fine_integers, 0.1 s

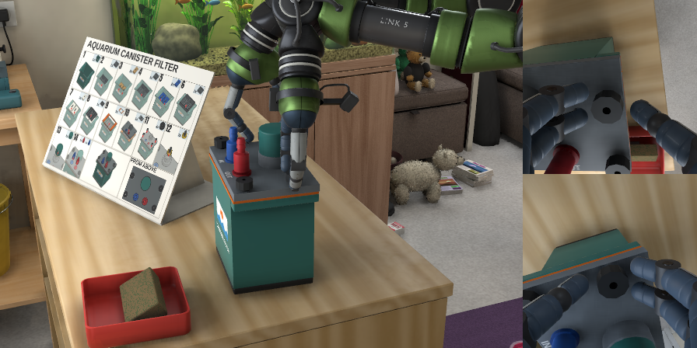R 670 -107 209, -12 5 -99, -99 0 12, 34, tips 0 -26 145, 12 25 146, -12 25 147. L 634 68 209, 4 -12 -99, 4 99 -11, 34, tips 0 26 146, 12 -25 147, -12 -25 146. Base. Camera 736 1124 672, -5 -91 -40, -100 6 -2
67011,-10683,20869,21855,-21817,-1899,3386,0,-2610,14526,1152,2488,14640,-1151,2484,14651,63446,6820,20908,611,30913,-1779,3377,0,2564,14573,1152,-2529,14688,-1151,-2516,14607,0,0,0

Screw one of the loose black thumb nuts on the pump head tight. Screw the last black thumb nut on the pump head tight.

67059,-10711,20823,21839,-21839,-1917,3150,0,-2206,14528,1151,2095,14637,-1152,2078,14654,63585,6757,20987,623,30902,-1816,3191,0,2260,14575,1152,-2222,14691,-1151,-2172,14654,8,-2,-3
